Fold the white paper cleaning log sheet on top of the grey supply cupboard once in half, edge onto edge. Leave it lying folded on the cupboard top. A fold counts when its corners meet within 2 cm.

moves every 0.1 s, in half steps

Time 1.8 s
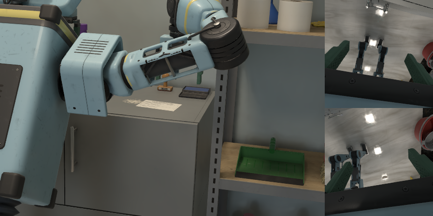C515 R513583638500600501597501477110e535542565 L418570688501600499597499477110e341529688

hold
R497504516502500499500
R493508541504502499500
R489512570508502497500
R486516592509502497500
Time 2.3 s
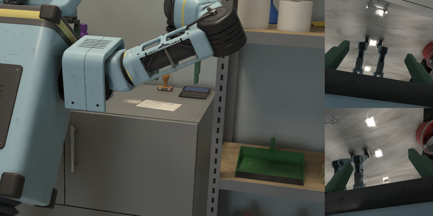C515 R511585645501600503597500476110e534536571 L418569688501600500597499477110e341529688

R483518602512502498500
R483520603512502498500
R483520603514502497500
R483522603514504497500
R483522602512504498500
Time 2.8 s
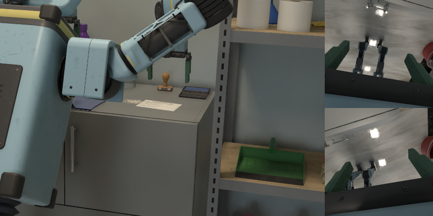C515 R507591675504599514596500473110e527522593 L418570688501600500597499477110e341529688

R483522603512502498500
R483522602511502496500e481504585
R485524601511504496500e494528585
R485526601512504498500e501544580
R487528600514504497500e500552578
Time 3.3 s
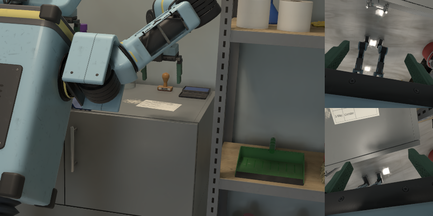C515 R502597702508597523596499471110e523525617 L418570688501600500597499477110e341529688

R486528598514504497500e496558578
R486530598512504498500e491562575
R488534598512504498500e484560574
R489540595513504495500e480560569
R491540577513504495500e483558555
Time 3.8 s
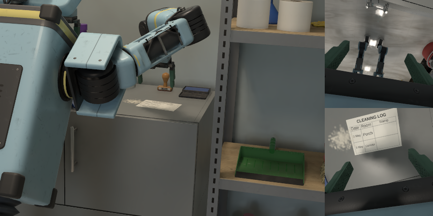C515 R498607727511594532595500468110e519541637 L418569688501600500597499477110e341529688

R495540553511504496500e490546533
R499526528510502499500
R500508511
R501500502
hold
hold
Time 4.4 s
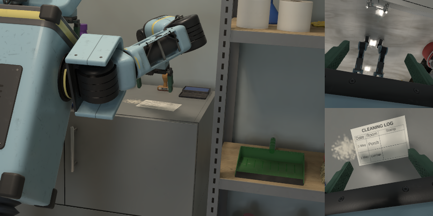C515 R498611733513592537594500467110e518548642 L418570688501600499597499477110e341529688

hold
R508518516
R515536531
R516548535e488538526
R517544530500502500500e493552524
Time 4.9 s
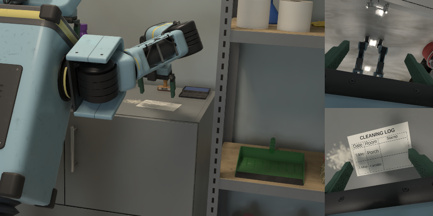C515 R501619739513592537594500466110e516552646 L418569688501600499597499477110e341529688

R512544521e500560517
R510542516e500558511
R507532508e502542506
R503522503
R502518499
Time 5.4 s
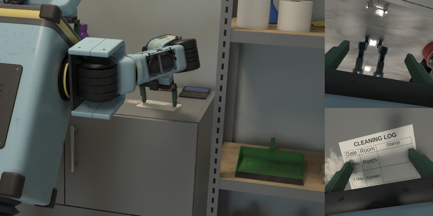C515 R503627742513592537594500466110e515565649 L418569688501600499597499477110e341529688

R501514496498500501500
R504512482492496503500
R510512467485490505500
R515512452480486509500
R518512443478482510500
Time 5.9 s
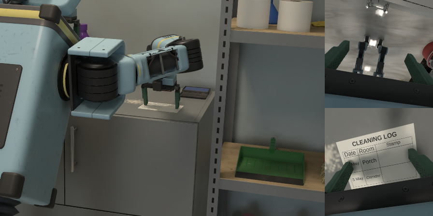C515 R504628736509595529596499472110e518564646 L417570688501600499597499477110e341529688

R519512438475482509500
R520510436475482509500
R519510438475482507500e520508478
R519510440475482507500
R517510445477484506500
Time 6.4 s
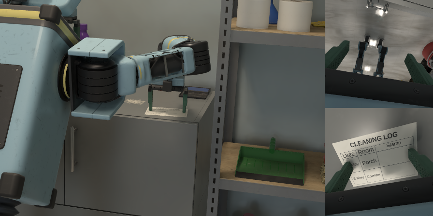C515 R509628720502600509599499489110e523565641 L418570688501600499597499477110e341529688

R514510455480486505500
R507510472
R504508488494498502500
R501508496497500503500
hold
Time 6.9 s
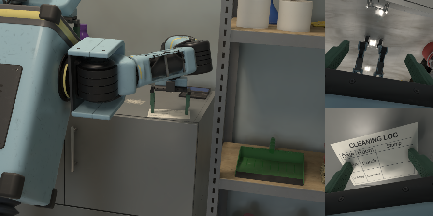C515 R511629715501600501600499495110e524564640 L418569688501600499597499477110e341529688

R499508496499500503490
R499510496499500503488
R501512497499500503490
R499514498499500503490
R499514498499500503490
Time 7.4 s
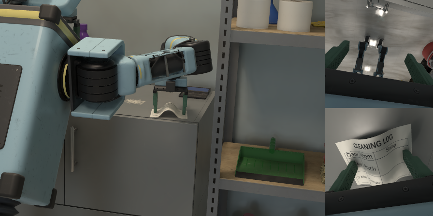C515 R511629714501600501600499495089e524564639 L417569688501600500597499477110e341529688

R499514498499500503490
R499514498499500503490
R499514498499500503490
R499514498499500503493
hold
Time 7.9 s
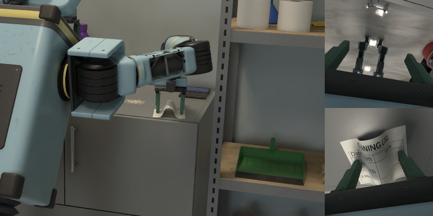C515 R511629714501600501600499495073e524564639 L417569688501600500597499477110e341529688

R499514498499500503497
hold
R499512498497500503497
R499504498
R497494499499500503493
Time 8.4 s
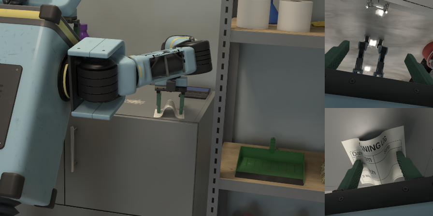C515 R512629714501600500600499495061e524564640 L418570688501600499597499477110e341529688

R499486498
R499480498501500502490
R497482499501500502490
R498488501500500500490
R500490500500500500490
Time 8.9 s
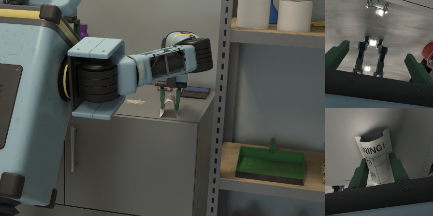C515 R511625714500600500600500495040e524562639 L418569688501600499597499477110e341529688

R500492500500500500490
R500494500500500500490
R500494500499500498490
R504496501500500487490
R508496499498500475490
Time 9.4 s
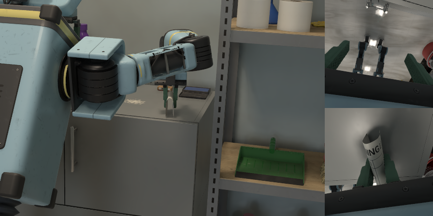C515 R512623714506600500600494495015e524561639 L418570688501600499597499477110e341529688

R510498499497500467490
R511498500498500465492
R511500500497500463495e481492519
R511502500497500461500e481496517
R510506499497500463500
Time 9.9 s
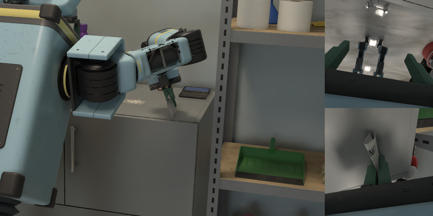C515 R515623714539592498592461496002e519558644 L418570688501600499597499477110e341529688

R512506498497500463500
R513504500498500465500e482512521
R510506499498500471512e491534516 Le500502500
R506506498498500484500e497532510
R502502499500500494500
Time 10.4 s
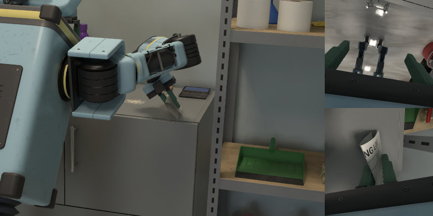C515 R517624714560580497580440496014e516562648 L418570688501600499597499477110e341530688

hold
R500500500500500500520
R496498501
R490494501501500502527e500502500
R479490501501500510500e505506496
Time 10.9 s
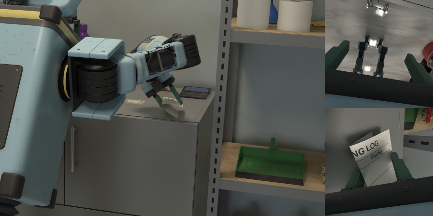C515 R516623714559580497580441496054e515562648 L418570688501600499597499477110e341530688

R472492499500500519528e506500494
R468492499501500527500e509496490
R471492497501500534528e519500481
R493492486502500535500
R517486477503500537520
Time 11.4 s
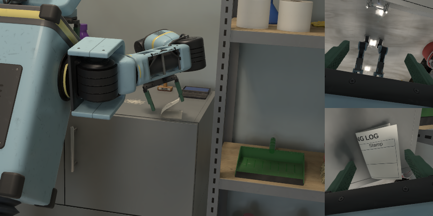C515 R510621713538592498592462495097e520563644 L418570688501600499597499477110e341529688

R532486470503500537500
R535492467502500535500
R527502474503500533500e535500454
R519512483501500527500e522500467
R511510490502500516500
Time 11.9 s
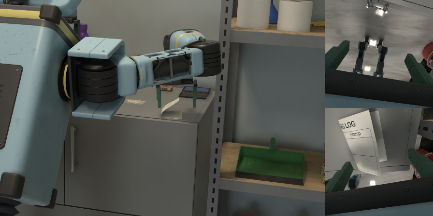C515 R518621705506600500600494495110e530563631 L418570688501600499597499477110e341529688

hold
hold
hold
hold
hold
R505512496498502501500
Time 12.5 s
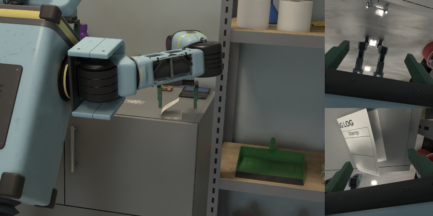C515 R518621705505600500600495495110e531563630 L418570688501600499597499477110e341529688

R510524492498504501500
R508530493500504500500
R503528497
R500524500e499498503
R500520500e498494505
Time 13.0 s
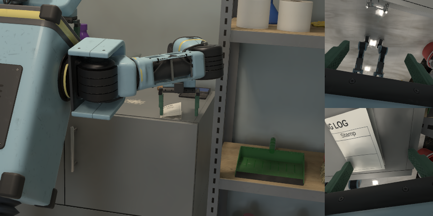C515 R519628704505600500600495493110e531565629 L418570688501600499597499477110e341529688

R500510500e499496503
R501504497
R500490500
R502472506
R501462521
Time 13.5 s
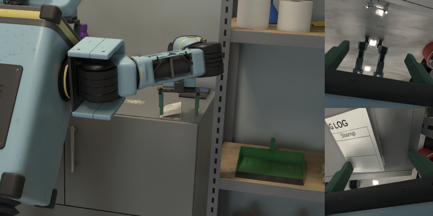C515 R519626704505600500600495493110e531563630 L418570688501600499597499477110e341530688

R501468538
R502484559
R503498569
R503514556500500500500
R503524539
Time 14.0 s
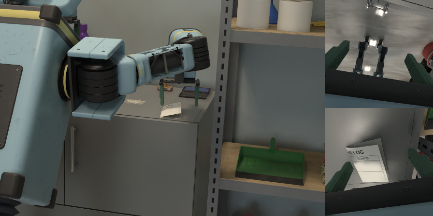C515 R520622718505600499600495493110e521562642 L418570688501600499597499477110e341529688

R503528520
R501526508
R501522502
R500518500
R500512500
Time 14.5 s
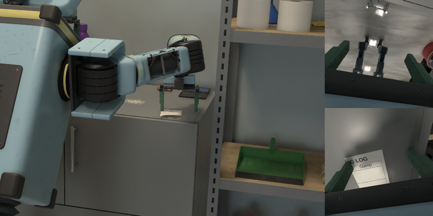C515 R520628721505600500600495493109e519565645 L418570688501600499597499477110e341529688

hold
hold
R502494499
R501474497
R497444492
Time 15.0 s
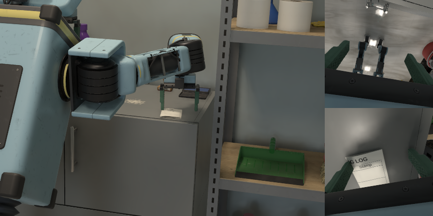C515 R520626721505600500600495493110e519564645 L418570688501600499597499477110e341530688

R491422482e513468483
R484416465
R478420450
R472430438
R468442433
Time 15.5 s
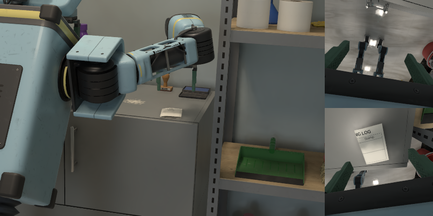C515 R516607713505600500600495493110e526554635 L418570688501600499597499477110e341529688

R472458440
R480472454
R489488476
hold
hold
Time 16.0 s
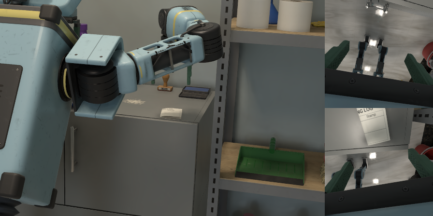C515 R511599701505600500600495493110e530551628 L418570688501600499597499477110e341529688

hold
hold
hold
R500500500
hold
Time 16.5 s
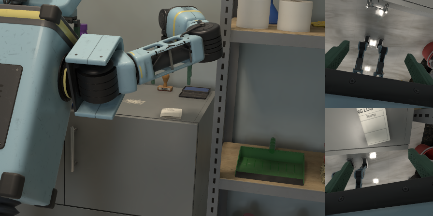C515 R511599701505600500600495493110e530551628 L418570688501600499597499477110e341529688

hold
hold
hold
hold
hold
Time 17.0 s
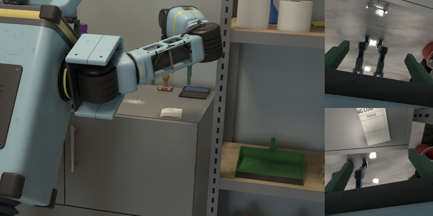C515 R511599701505600500600495493110e530551628 L418570688501600499597499477110e341529688

done
